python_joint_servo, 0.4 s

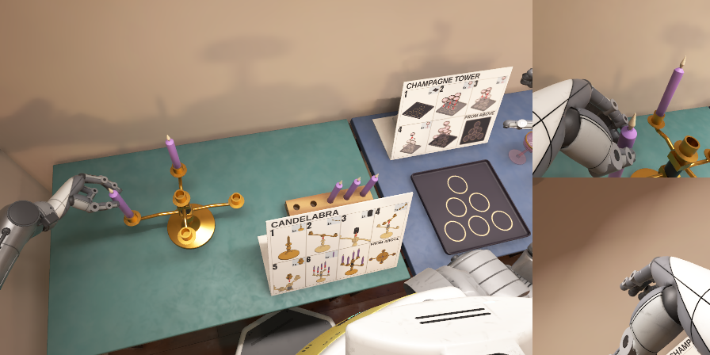R joints -17 37 80 116 -84 62 -138, 316 -592 559, 86 50 -11, 51 -80 30, 104, tips 9 -10 133, 25 112 135, 7 113 135, -11 113 131. L joints 64 78 -72 96 141 -35 -4, 645 276 303, -23 -67 -70, -94 35 -3, 15, tips 16 -35 134, 26 -66 135, 7 -66 136, -11 -46 60. Torso joints 857. Base. Camera 185 171 1123, 36 -28 -89, -50 -86 7
right.servo_j([-0.299, 0.641, 1.388, 2.030, -1.458, 1.077, -2.403])
right.gripper.move(0.104)
right.move_thumb(0.009, -0.010, 0.133)
right.move_index(0.025, 0.112, 0.135)
right.move_middle(0.007, 0.113, 0.135)
right.move_ring(-0.011, 0.113, 0.131)
left.servo_j([1.125, 1.355, -1.253, 1.675, 2.462, -0.614, -0.065])
left.gripper.move(0.015)
left.move_thumb(0.016, -0.035, 0.134)
left.move_index(0.026, -0.066, 0.135)
left.move_middle(0.007, -0.066, 0.136)
left.move_ring(-0.011, -0.046, 0.060)
torso.move(0.857)
base.move(0.000, 0.000, 0.000)

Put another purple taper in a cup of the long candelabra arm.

left.servo_j([1.091, 1.335, -1.243, 1.660, 2.458, -0.603, -0.090])
left.gripper.move(0.000)
left.move_thumb(0.016, -0.048, 0.130)
left.move_index(0.024, -0.060, 0.134)
left.move_middle(0.007, -0.059, 0.133)
left.move_ring(-0.011, -0.046, 0.061)
